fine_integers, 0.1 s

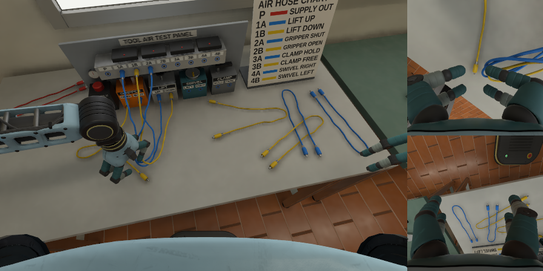R 302 -451 191, 0 0 -100, 0 100 0, 112, tips 19 -66 131, 19 66 131, -19 66 131, -19 -66 131. L 337 208 79, -2 2 -100, 86 -51 -3, 27, tips 19 22 109, 19 -22 109, -19 -22 109, -19 22 109. Base. Head 0 60. Camera 119 -1 615, 51 0 -86, 0 -100 0
30186,-45086,19088,29,-31404,-4,11170,1859,-6603,13108,1857,6596,13111,-1857,6590,13113,-1857,-6595,13111,33747,20765,7852,-26993,-15447,91,2732,1854,2192,10908,1857,-2160,10896,-1857,-2236,10904,-1857,2160,10876,0,0,0,-19,10396

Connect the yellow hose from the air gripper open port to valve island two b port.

30192,-45072,19088,28,-31408,-7,11170,1859,-6583,13116,1857,6567,13123,-1857,6567,13122,-1857,-6567,13123,33719,21076,3803,-28369,-13283,-197,2727,1854,2180,10902,1857,-2210,10898,-1857,-2300,10921,-1857,2151,10884,1,0,3,-21,10394
